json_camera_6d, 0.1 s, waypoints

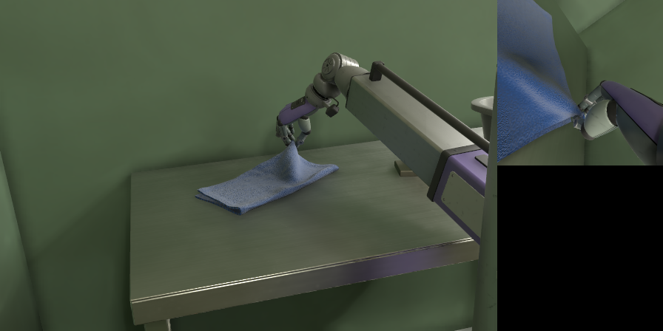R 115 -52 1213, 10 77 63, -98 -2 18, 0, tips 16 43 120, 21 58 122, 4 57 122, -12 53 119, -28 55 107. Camera 388, -6 -95 -31
{"arm": {"position": [0.115, -0.052, 1.213], "rotation": [-0.147, 0.635, -0.759, -0.984, -0.017, 0.176], "gripper": 0.000, "thumb": [0.016, 0.043, 0.120], "index": [0.021, 0.058, 0.122], "middle": [0.004, 0.057, 0.122], "ring": [-0.012, 0.053, 0.119], "little": [-0.028, 0.055, 0.107]}}

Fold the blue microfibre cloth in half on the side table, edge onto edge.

{"arm": {"position": [0.113, -0.047, 1.216], "rotation": [-0.147, 0.635, -0.759, -0.984, -0.017, 0.176], "gripper": 0.000, "thumb": [0.017, 0.049, 0.118], "index": [0.021, 0.051, 0.120], "middle": [0.004, 0.057, 0.121], "ring": [-0.012, 0.054, 0.119], "little": [-0.028, 0.056, 0.107]}}
